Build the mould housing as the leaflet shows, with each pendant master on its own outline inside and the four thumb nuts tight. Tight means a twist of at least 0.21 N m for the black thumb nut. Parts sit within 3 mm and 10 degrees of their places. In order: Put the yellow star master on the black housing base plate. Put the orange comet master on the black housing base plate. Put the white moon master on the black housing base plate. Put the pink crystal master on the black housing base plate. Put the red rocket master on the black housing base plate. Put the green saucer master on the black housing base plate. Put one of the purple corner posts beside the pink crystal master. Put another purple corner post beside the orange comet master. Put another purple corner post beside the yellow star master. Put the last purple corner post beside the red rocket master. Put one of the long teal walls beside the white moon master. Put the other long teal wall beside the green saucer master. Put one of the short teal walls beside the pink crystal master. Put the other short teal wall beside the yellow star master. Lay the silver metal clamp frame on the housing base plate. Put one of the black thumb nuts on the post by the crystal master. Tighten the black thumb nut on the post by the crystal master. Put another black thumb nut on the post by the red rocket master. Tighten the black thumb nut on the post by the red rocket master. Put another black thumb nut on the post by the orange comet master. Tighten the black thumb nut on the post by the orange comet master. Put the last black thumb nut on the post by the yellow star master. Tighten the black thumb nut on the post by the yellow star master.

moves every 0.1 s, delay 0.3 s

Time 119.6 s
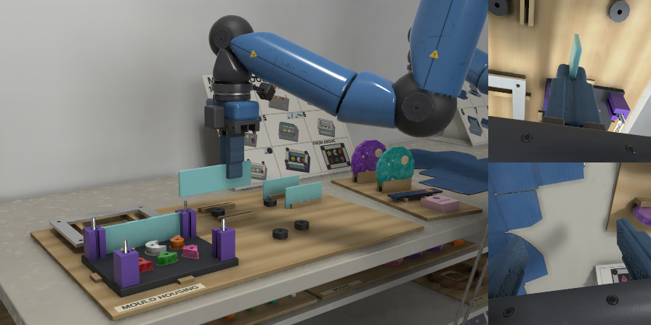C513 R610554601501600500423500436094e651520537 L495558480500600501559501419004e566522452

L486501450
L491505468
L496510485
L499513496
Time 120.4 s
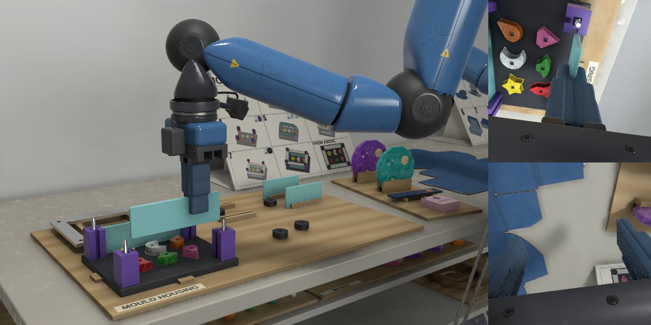C513 R610554601501600500423500436094e651520537 L484562443500600500560500420004e561521445

hold
L501500500
L501501501
L500503501500499500500
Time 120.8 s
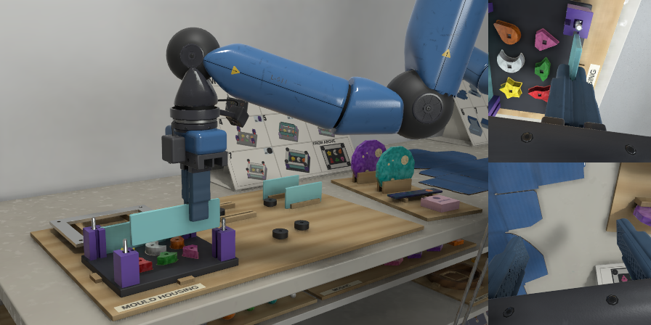C513 R610554601501600500423500436094e651520537 L484564443500600500560500420004e562522445

L500504500
L500503500
L500503500
L500504500
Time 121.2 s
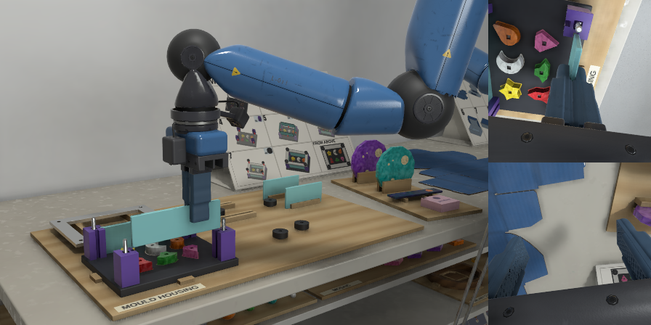C513 R610554601501600500423500436094e651520537 L484565443500600500560500420004e562522445

L501504500
L501503500
L500502500
L500501500
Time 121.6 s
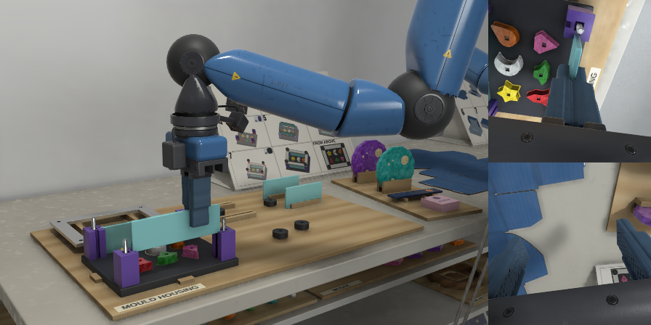C513 R610554601501600500423500436094e651520537 L484566443500600500560500420004e562522445

hold
hold
L500504500
L500509500
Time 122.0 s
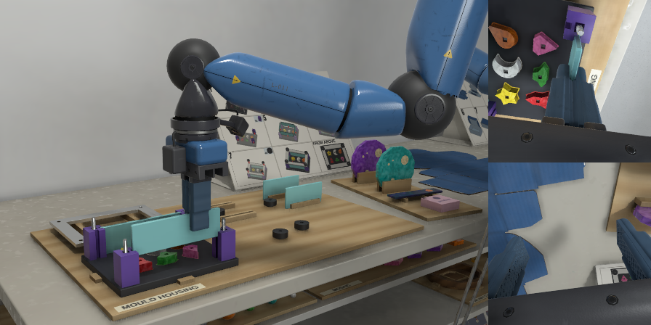C513 R610554601501600500423500436094e651520537 L484567443500600500560500420004e562522445

L501512500
L501513500
L501512500
L500511500
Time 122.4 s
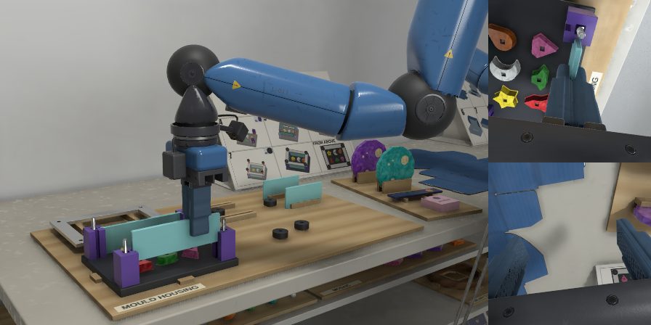C513 R610554601501600500423500436094e651520537 L484570443500600500560500420004e563522445

L500509500
L500506500500500500515
L500503500500500501510
hold
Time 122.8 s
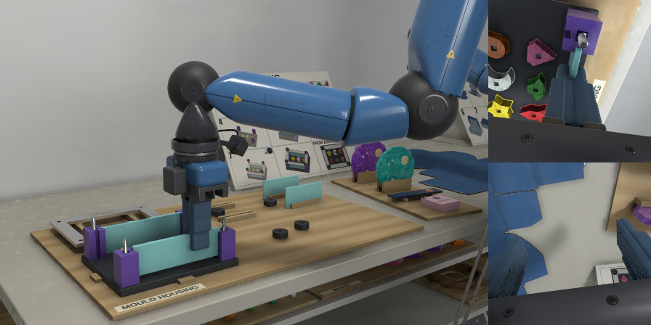C513 R610554601501600500423500436094e651520537 L484576443500600500560500420004e563522445

hold
hold
hold
L500498500
